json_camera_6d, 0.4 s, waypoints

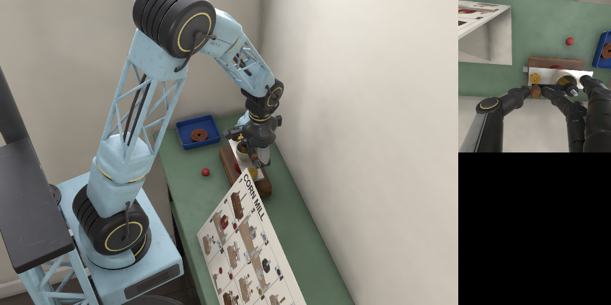R 77 13 1676, -2 63 78, -33 -74 59, 20, tips 0 -21 176, 30 95 176, 0 22 178, -30 95 176. Camera 1482, -1 -64 -77
{"arm": {"position": [0.077, 0.013, 1.676], "rotation": [-0.945, 0.241, -0.221, -0.326, -0.742, 0.586], "gripper": 0.020, "thumb": [0.000, -0.021, 0.176], "index": [0.030, 0.095, 0.176], "middle": [0.000, 0.022, 0.178], "ring": [-0.030, 0.095, 0.176]}}

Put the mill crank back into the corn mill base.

{"arm": {"position": [0.077, 0.013, 1.676], "rotation": [-0.945, 0.240, -0.221, -0.326, -0.741, 0.587], "gripper": 0.037, "thumb": [0.000, -0.032, 0.176], "index": [0.030, 0.110, 0.168], "middle": [0.000, 0.031, 0.178], "ring": [-0.030, 0.110, 0.168]}}
